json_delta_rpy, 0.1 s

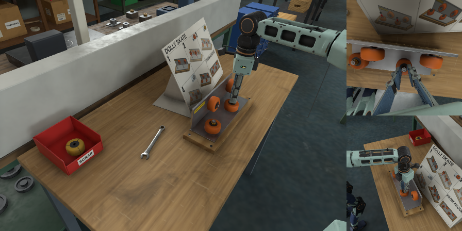R 337 -561 97, 0 0 -100, 3 -100 0, 22. Camera 408 220 615, 16 -74 -65, -97 -25 5

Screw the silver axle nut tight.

{"arm": {"position": {"x": -0.2, "y": 0.1, "z": -0.5}, "rotation": {"roll": 0.0, "pitch": 0.0, "yaw": 11.6}}}
